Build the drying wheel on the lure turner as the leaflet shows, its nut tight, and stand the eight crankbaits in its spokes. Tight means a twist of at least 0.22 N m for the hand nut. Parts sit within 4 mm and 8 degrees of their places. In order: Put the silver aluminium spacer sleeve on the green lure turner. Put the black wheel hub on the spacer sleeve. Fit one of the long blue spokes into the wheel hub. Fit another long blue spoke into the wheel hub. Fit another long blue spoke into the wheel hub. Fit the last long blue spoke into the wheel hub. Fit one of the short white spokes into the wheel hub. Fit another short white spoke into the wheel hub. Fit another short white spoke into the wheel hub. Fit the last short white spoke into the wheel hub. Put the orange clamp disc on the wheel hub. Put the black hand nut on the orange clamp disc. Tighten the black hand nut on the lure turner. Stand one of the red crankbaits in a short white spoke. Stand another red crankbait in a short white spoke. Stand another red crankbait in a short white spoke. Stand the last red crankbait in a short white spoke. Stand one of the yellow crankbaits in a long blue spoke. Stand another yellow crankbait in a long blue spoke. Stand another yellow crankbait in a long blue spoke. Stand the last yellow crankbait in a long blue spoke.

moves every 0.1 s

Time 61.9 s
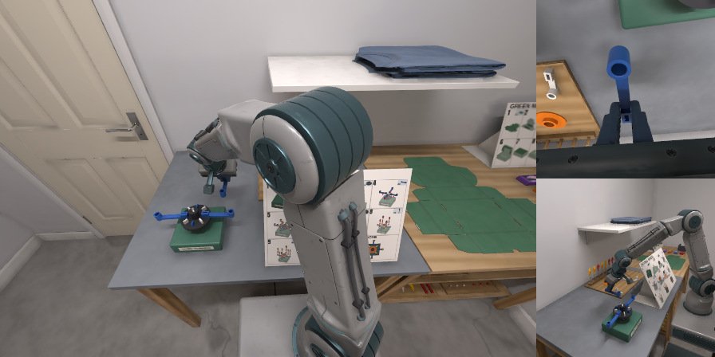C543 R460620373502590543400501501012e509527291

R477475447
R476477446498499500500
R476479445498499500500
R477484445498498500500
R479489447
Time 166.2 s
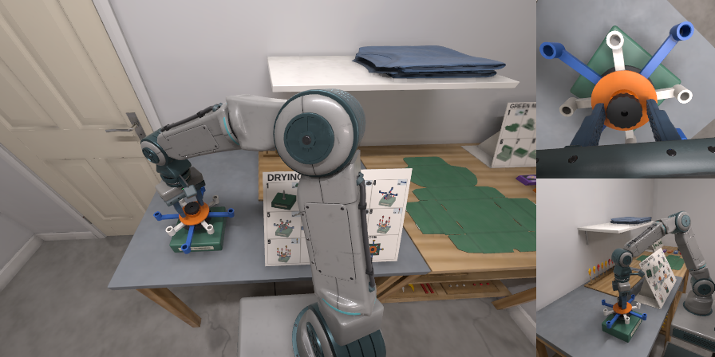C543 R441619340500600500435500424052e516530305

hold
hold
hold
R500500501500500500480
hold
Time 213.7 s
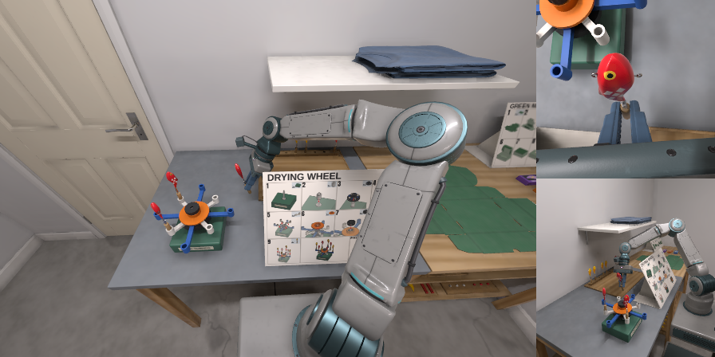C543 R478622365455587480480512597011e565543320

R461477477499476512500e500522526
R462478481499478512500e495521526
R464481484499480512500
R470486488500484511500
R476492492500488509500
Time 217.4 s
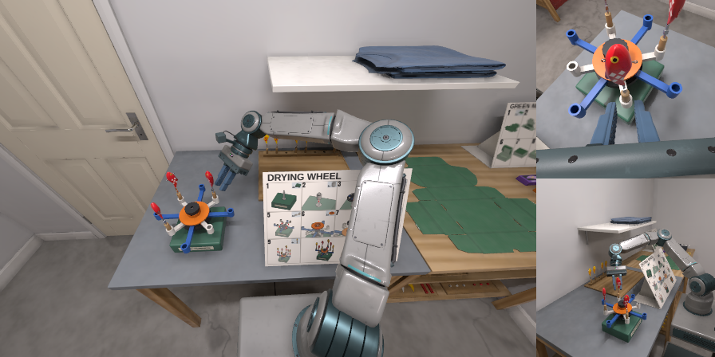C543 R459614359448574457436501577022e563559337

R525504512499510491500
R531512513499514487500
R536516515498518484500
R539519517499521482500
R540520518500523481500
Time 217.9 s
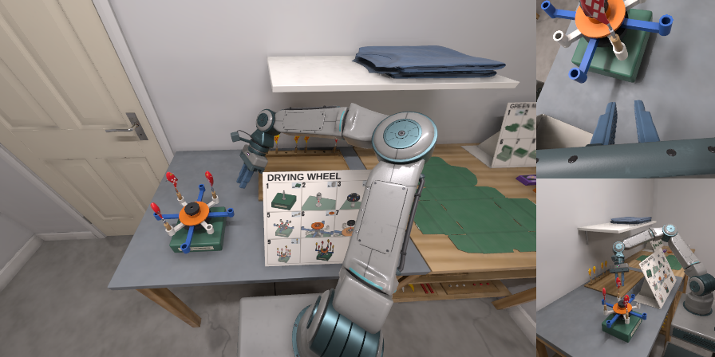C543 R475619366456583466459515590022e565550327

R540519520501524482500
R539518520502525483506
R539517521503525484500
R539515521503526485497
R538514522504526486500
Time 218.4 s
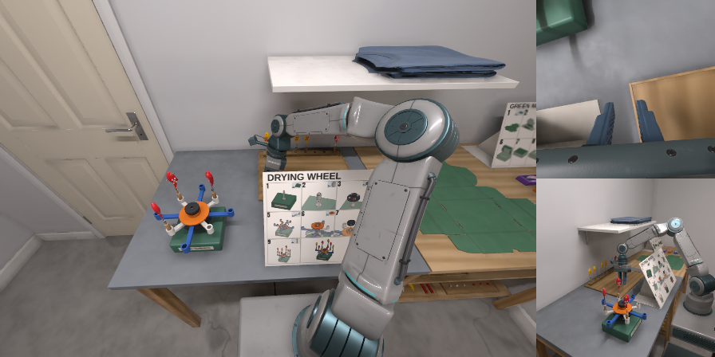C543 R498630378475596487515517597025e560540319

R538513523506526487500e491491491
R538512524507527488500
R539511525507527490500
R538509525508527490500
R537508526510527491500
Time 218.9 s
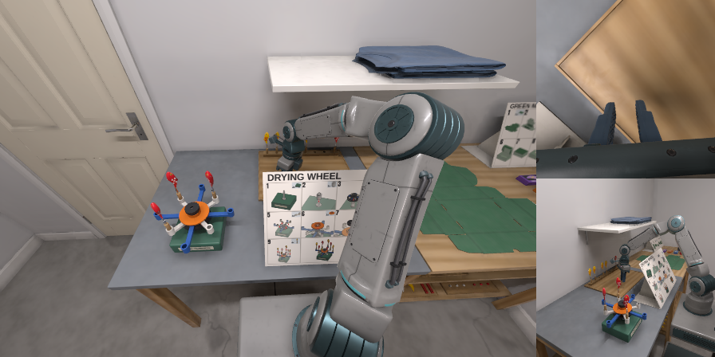C543 R519636391494600506562499578025e554537316

R536506527511527492500
R537505527511526494500
R537504528512526495500
R536503529513527495500
R535501530514526496500
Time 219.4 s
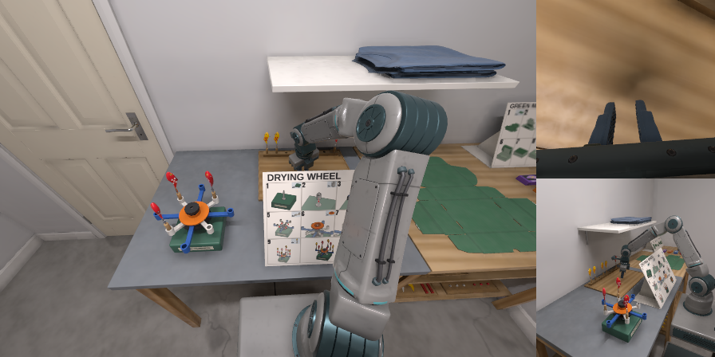C543 R537639404512596524589479541025e548537318

R535500531515526498500
R535499531516525499500
R534498532517525499500e490508512
R534497533518524500500
R534496534519523502500
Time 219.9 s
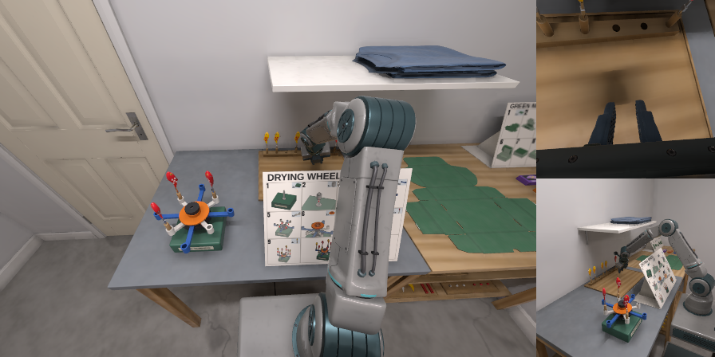C543 R558638422532585541595473483025e543540324

R534495535519523503500
R532495536519522503500
R531495535519519503500
R527496532517516503500
R523499528514513503500
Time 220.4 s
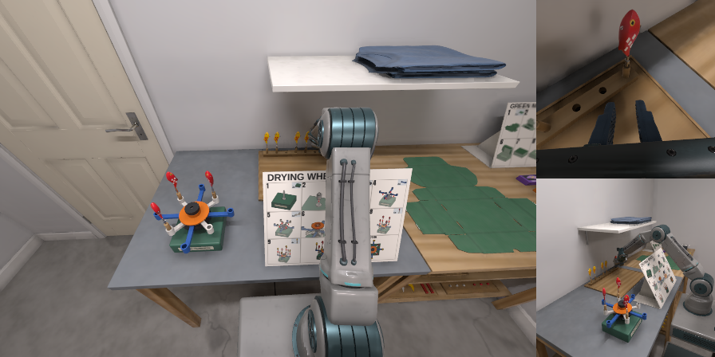C543 R576635440545571553581491442025e537549334

R518502523510509503500
R512504516506505502500
R508504509503503500500
hold
hold
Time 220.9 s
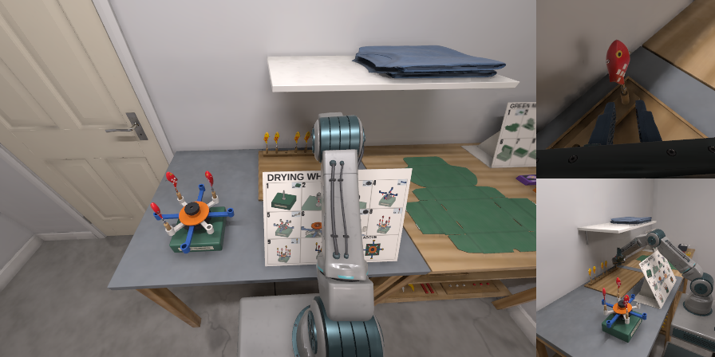C543 R582637448549567556575500434025e536556340

hold
hold
R504504504
R508508508
R510512511
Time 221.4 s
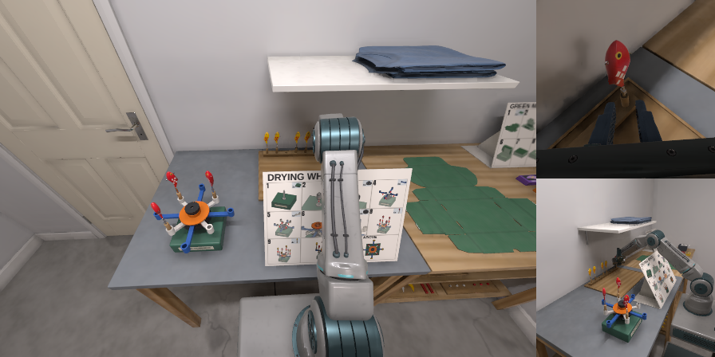C543 R583638450549567556575499434025e538558341

R509512511
R507510508
R505507505
R502503503
hold
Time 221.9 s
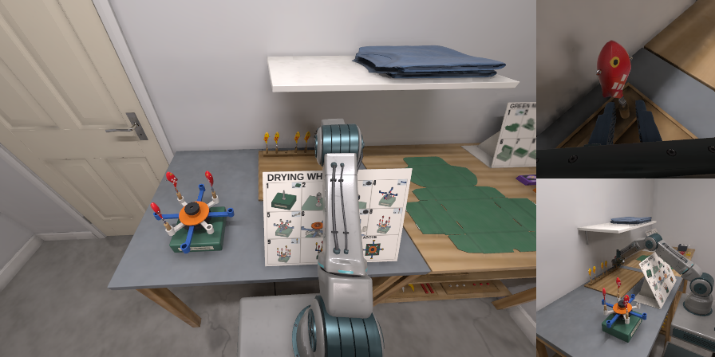C543 R587643453549567556575500434025e540563345

hold
R500500500500500500482
hold
hold
hold
R500499500
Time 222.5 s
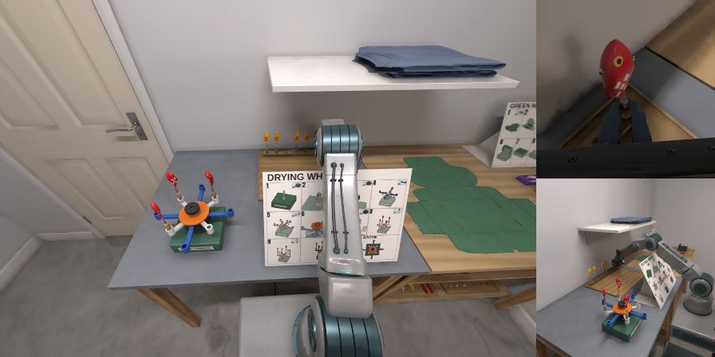C543 R587643454549567556575500434011e540563345

R500494500
R500489500
R500484499
R500483500
R501488500
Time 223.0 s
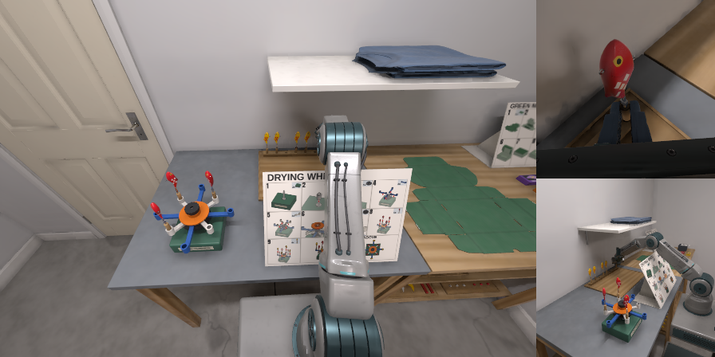C543 R587637454549567556575500434011e541560343

R501495500
hold
hold
hold
hold
R495495497501500500500
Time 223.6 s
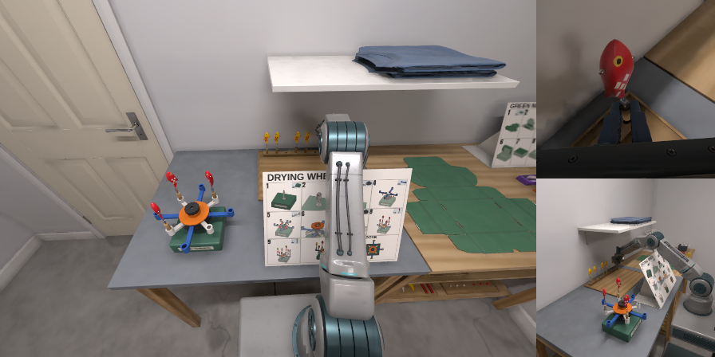C543 R587636454549567556575500434011e542560343

R489489494
R479484488502500499500
R469482482503500498500e472478483
R458480476504500497500e464474477
R452479471503500497500
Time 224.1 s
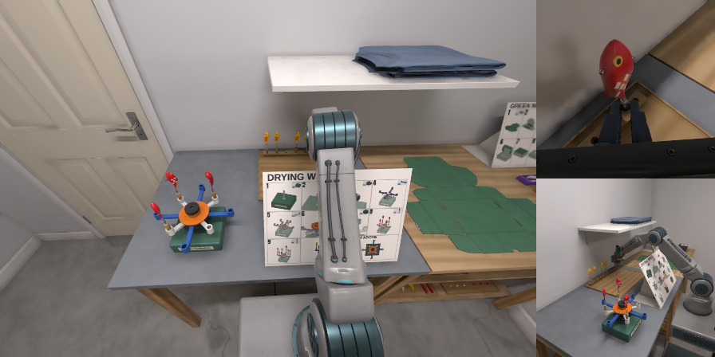C543 R573628446550563559576501435011e530550335

R450479468502500497500
R449480466502500497500
R450480465501500497500
R450480465500500497500
R451480464500499497500
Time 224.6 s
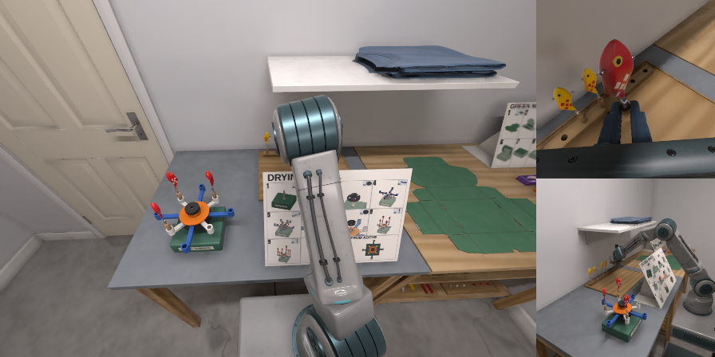C543 R546617428553558562576499435011e513537317

R451481463499498498500
R452481462499498498500
R452481461498498498500
R452482460497497498500
R453482459497497498500
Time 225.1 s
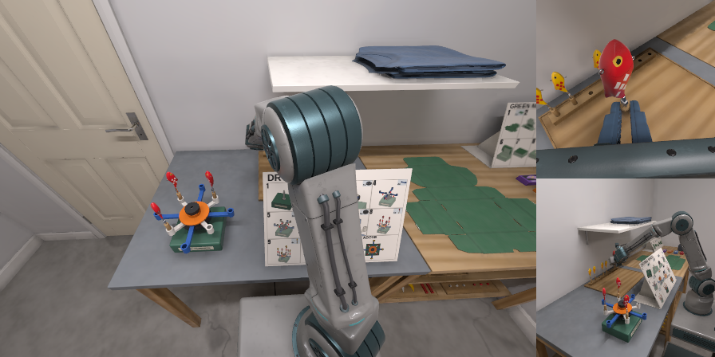C543 R520607408552557563579495439011e511528298

R454482458496496498500
R454483457496495499500
R455484455495494500500
R455485454495493500500
R456486453495492500500
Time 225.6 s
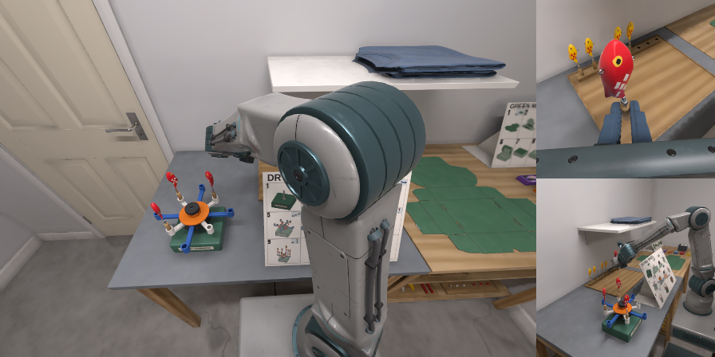C543 R496598385546561565585490449011e515523283

R457488452495491500500
R458490451494490501500
R458492449494489502500
R460495447495487503500
R461498445496484503500
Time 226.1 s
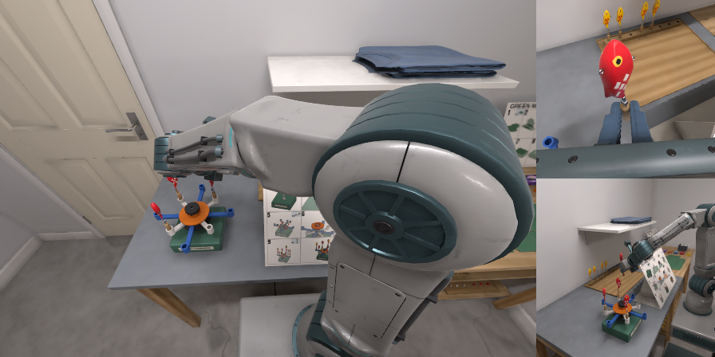C543 R475593361533567567593488465011e522520273

R464504445498482504500
R467512445499481505500
R472521450500481506500
R478527457502483505500
R486531469502487504500
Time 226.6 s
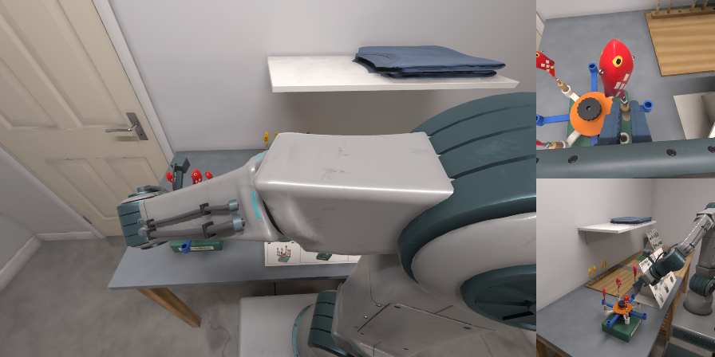C543 R457601331502568573600497500011e530519266

R492530481501492503500
R496524491501496502500
R499517496500498501500
R500509499
hold
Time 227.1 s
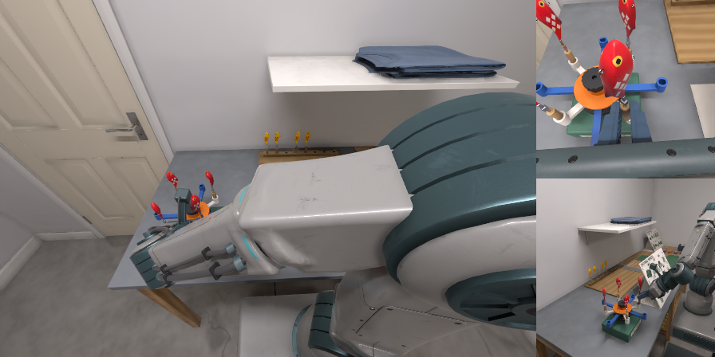C543 R455612326494567574600500509011e527520266

hold
hold
R502500503501500499500
R504501506
R504504505
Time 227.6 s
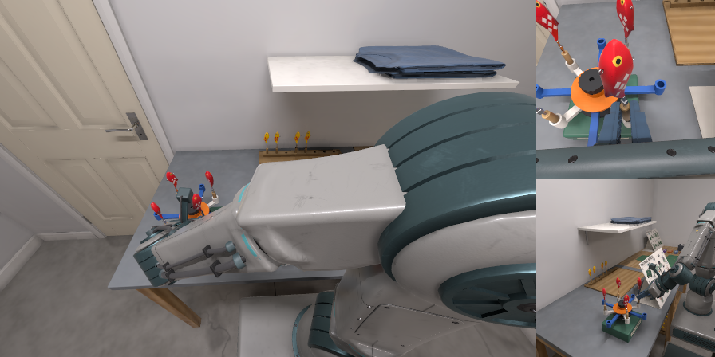C543 R456612327494567574600499509011e527520266

R502505502
R500505501
R500504500
R501504500
R500505500
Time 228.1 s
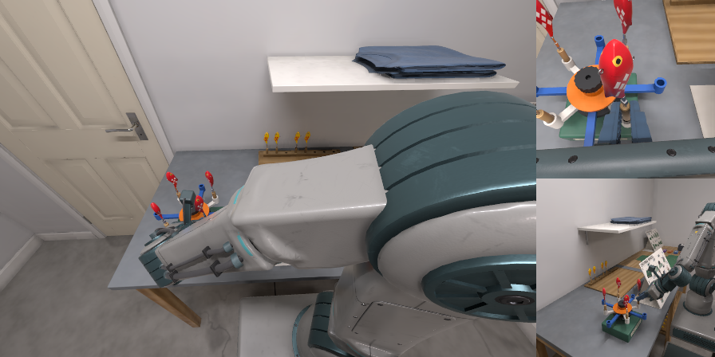C543 R456615328494567574600499509011e525520267

R500506500
R500507500
R500508500
R500508500
R500507500
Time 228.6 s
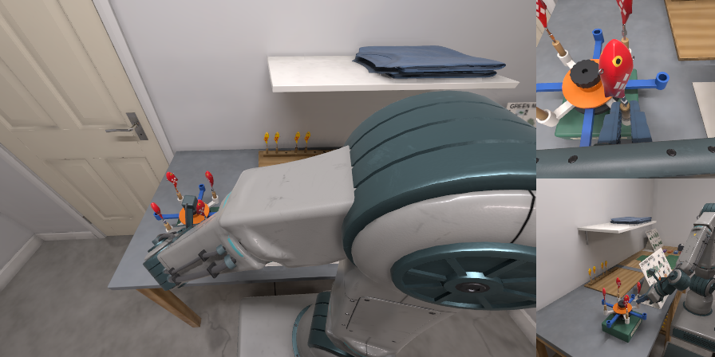C543 R456619328494567574600499509011e522520268

R500505500
hold
hold
R500501500500500500515
R500501500500500500510
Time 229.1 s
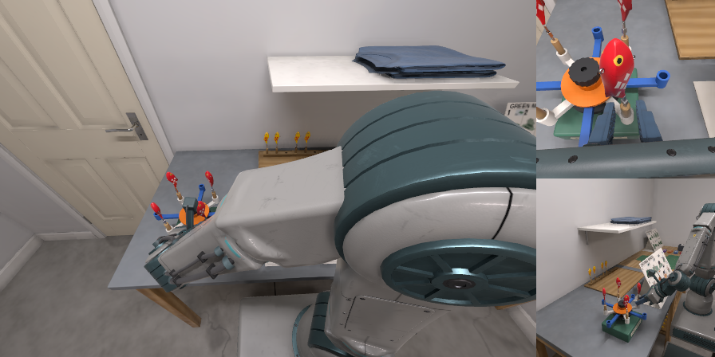C543 R456620328494566574600499509025e521520269

hold
hold
R501499499
R501495494
R501490488
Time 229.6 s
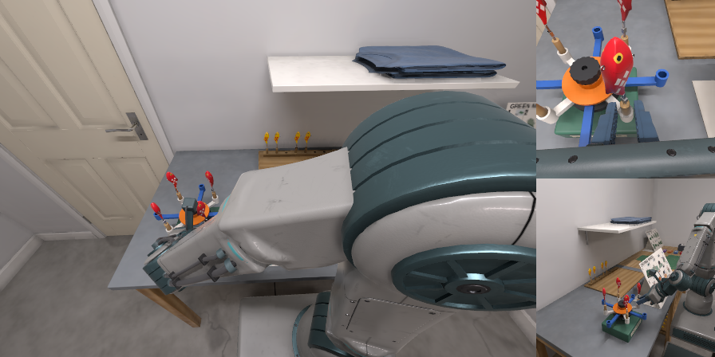C543 R456618326494567574600499509021e522520268

R501483481
R500476476
R494468477500502498500
R487462482501503495500
R479458493502505493500
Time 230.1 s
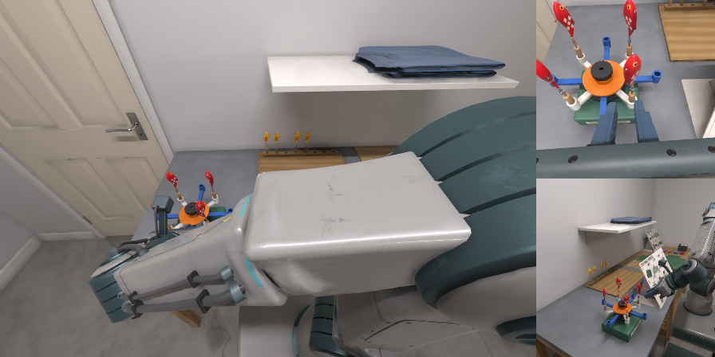C543 R453602315499566575600494506021e529519264

R475455503502506491500
R478457516503506490500
R485463527503506491503
R495472538503506492500
R504479546503506494500
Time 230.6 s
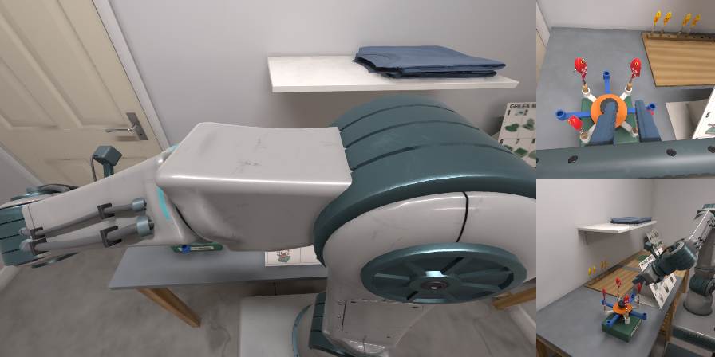C543 R445583328518562577597478494024e518521269

R514488554503505495500
R522495558503504497500
R528502557501504498500
R531507555500503500500
R533512553500503501500
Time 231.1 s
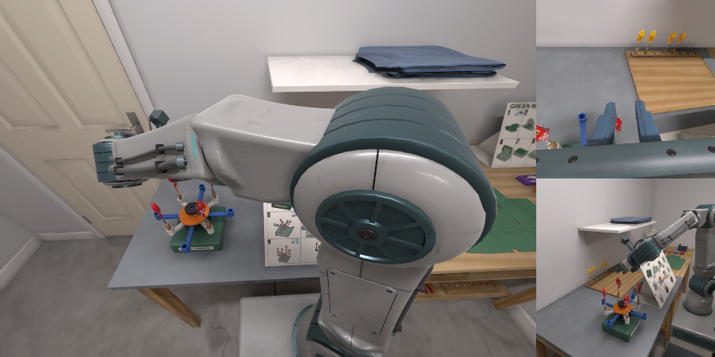C543 R458583358526560576596475486024e517521274

R535515551500503502500
R536517550500502502500
R537519548499502503500
R537520547498503504500
R537521546498503504500
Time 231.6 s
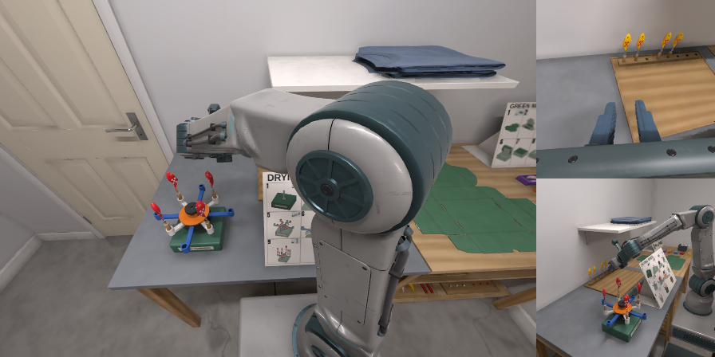C543 R478593384527563573596479482024e517522281

R538522546498502504500e494505517
R538523545498502504500
R538524544498503505500
R538525544498503505500
R539526543498503505500
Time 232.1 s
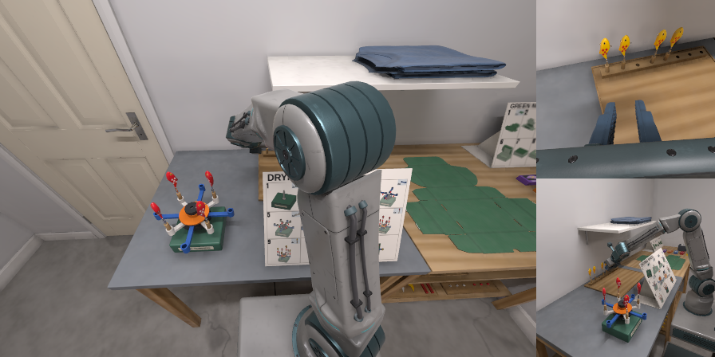C543 R499606407526568569596486477024e514526293

R538527542498503505500
R538528542497503505500
R538528542497503506500
R538529542497504506500
R537529541497504506500
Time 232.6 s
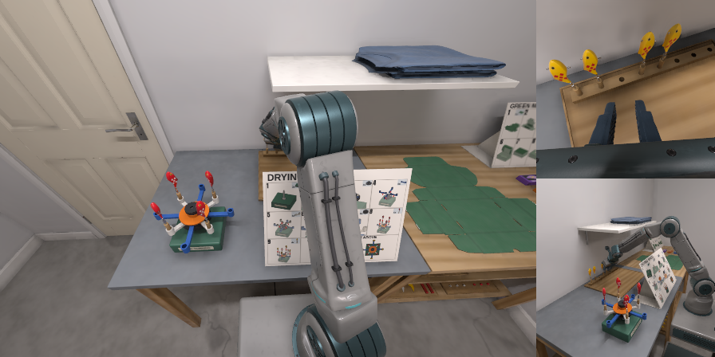C543 R519621430524574563595494471024e517535314

R534529538497504505500
R532527534497503505500
R525524529498503504500
R520520523498502503500
R511515516499501502500
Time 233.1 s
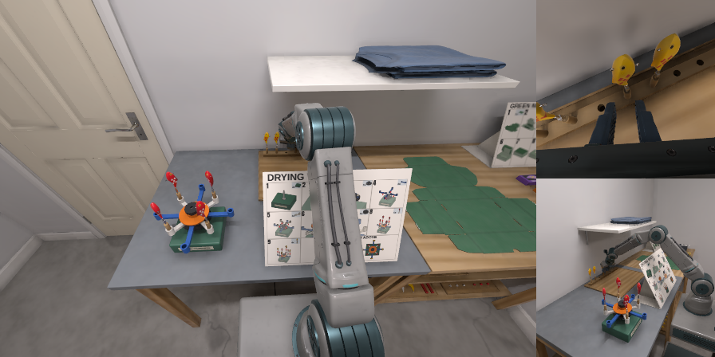C543 R534634445522579558594499466024e527548332

R507510510
R503506505
hold
hold
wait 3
R499499500
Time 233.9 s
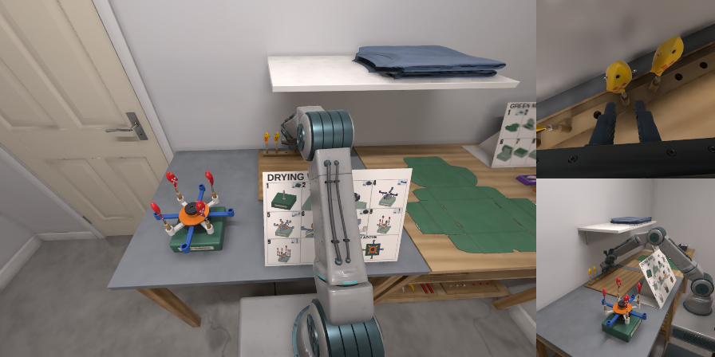C543 R535636448521579558594500466024e528550335

hold
hold
hold
R501505502
R502511505
R504515509
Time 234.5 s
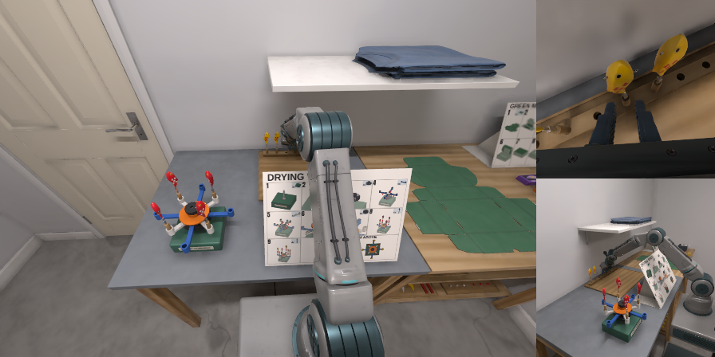C543 R535637448521579558594500466024e528552337

R505515510
R504512509
R502508506
R501504503
hold
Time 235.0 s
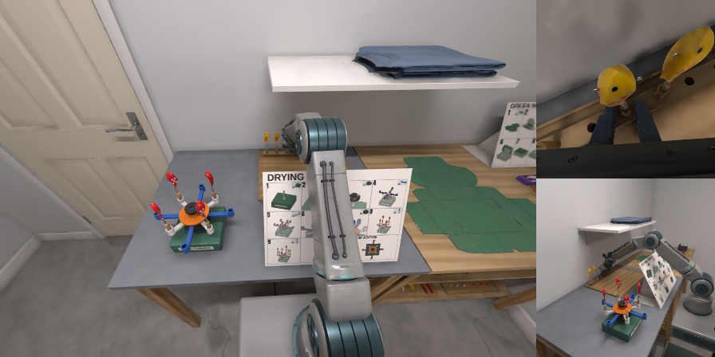C543 R536643453521579558594500466024e528557341

hold
R500500499500500500483
hold
hold
hold
R500499500
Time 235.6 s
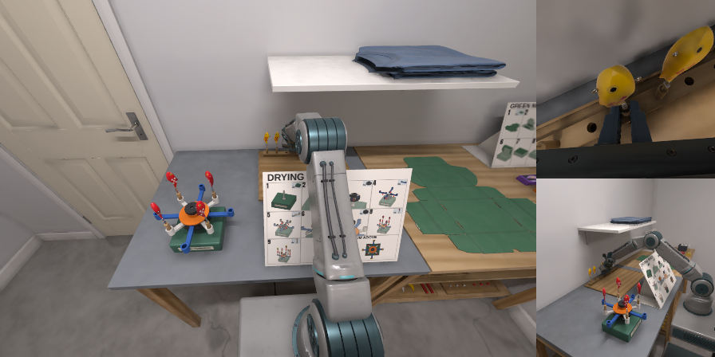C543 R536643452521579558594500466011e528557340

R500494500
R500488500
R501484500
R500483500
R500489500
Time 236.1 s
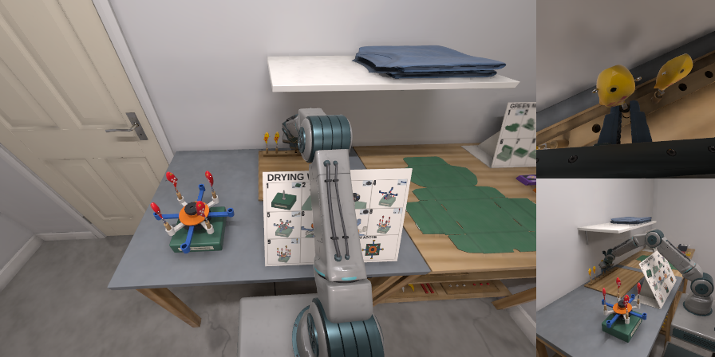C543 R536637452521579558594500466011e529555339

hold
hold
R497497495499498498500
R492494489498496495500
R485496479496492491500
